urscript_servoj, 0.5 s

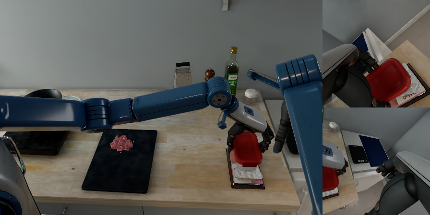R joints 74 49 -59 100 -124 83 -137, 832 -293 347, 0 0 -100, 100 0 0, 136, tips 21 -15 175, 30 148 177, 6 149 178, -18 150 173, -40 147 146. L joints 58 3 -50 65 38 -67 -2, 900 -116 130, 8 7 -99, -71 70 0, 93, tips 21 -9 177, 34 -123 178, 9 -123 178, -15 -61 79, -31 -60 72. Torso joints 540. Camera 151 -539 916, 51 63 -59, 76 -65 -4
servoj([1.2907, 0.8485, -1.0283, 1.7407, -2.1678, 1.4570, -2.3827]) # right
rq_move(0) # right
set_thumb([0.021, -0.015, 0.175]) # right
set_index([0.030, 0.148, 0.177]) # right
set_middle([0.006, 0.149, 0.178]) # right
set_ring([-0.018, 0.150, 0.173]) # right
set_little([-0.040, 0.147, 0.146]) # right
servoj([1.0052, 0.0467, -0.8674, 1.1402, 0.6625, -1.1735, -0.0382]) # left
rq_move(82) # left
set_thumb([0.021, -0.009, 0.177]) # left
set_index([0.034, -0.123, 0.178]) # left
set_middle([0.009, -0.123, 0.178]) # left
set_ring([-0.015, -0.061, 0.079]) # left
set_little([-0.031, -0.060, 0.072]) # left
set_torso([0.540])

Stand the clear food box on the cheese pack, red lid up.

servoj([0.9996, 0.0373, -0.8693, 1.1075, 0.6598, -1.1466, -0.0517]) # left
rq_move(107) # left
set_thumb([0.021, -0.011, 0.177]) # left
set_index([0.034, -0.122, 0.178]) # left
set_ring([-0.015, -0.062, 0.079]) # left
set_little([-0.030, -0.059, 0.072]) # left
